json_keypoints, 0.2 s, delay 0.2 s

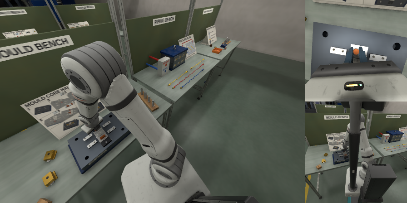R 474 293 88, 31 21 -93, 53 -85 -1, 17. Base. Head -29 47. Camera -6 112 714, 60 -33 -73, -48 -88 0
{"arm": {"points": [436.3, 268.4, 198.9, 464.1, 308.7, 87.8, 483.6, 277.8, 87.5]}, "base": [0.0, 0.0, 0.000], "head": [-0.501, 0.818]}

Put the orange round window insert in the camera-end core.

{"arm": {"points": [436.3, 268.5, 197.5, 460.7, 314.2, 86.5, 487.2, 272.4, 86.1]}, "base": [0.0, 0.0, -0.001], "head": [-0.500, 0.820]}
